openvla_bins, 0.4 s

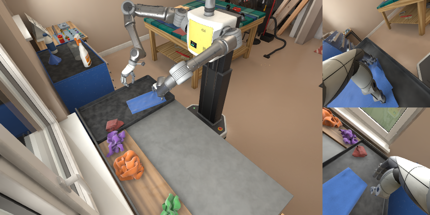R -239 -184 1428, 7 69 72, -80 47 -37, 30, tips 15 28 134, 25 74 135, 7 74 135, -11 74 132. L -13 -112 1558, 7 69 72, 44 63 -64, 104, tips 9 11 133, 25 -113 135, 7 -114 135, -11 -113 131. Base. Camera 1061, -7 -69 -72

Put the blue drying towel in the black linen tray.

128 128 128 128 128 128 76 128 128 128 128 128 128 128 128 128 128 128 128 128 122 122 128 128 128 254 128 128 128 128 128 128 128 128 128 128 128 128 128 128 128
